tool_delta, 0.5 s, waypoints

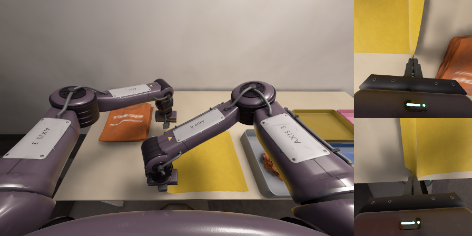R -50 609 133, 0 100 0, 100 0 4, 2. L -54 608 446, 1 99 11, -100 0 4, 2. Base. Head 0 50. Camera 699, 0 77 64, 100 -1 0

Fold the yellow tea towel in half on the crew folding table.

R501505500501500500498 L500496500499500500498 B500392498
